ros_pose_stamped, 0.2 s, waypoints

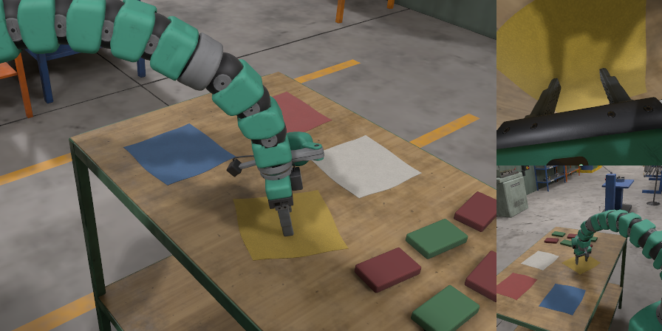R 778 100 865, 24 2 -97, -11 99 0, 65. Camera 781 -842 1627, -8 83 -56, 99 12 4
pose: {position: {x: 0.7781, y: 0.1003, z: 0.8654}, orientation: {x: -0.053, y: 0.991, z: 0.005, w: 0.120}}
gripper: {position: 0.0647}

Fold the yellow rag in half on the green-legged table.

pose: {position: {x: 0.7781, y: 0.0996, z: 0.8638}, orientation: {x: -0.053, y: 0.991, z: 0.005, w: 0.119}}
gripper: {position: 0.0677}
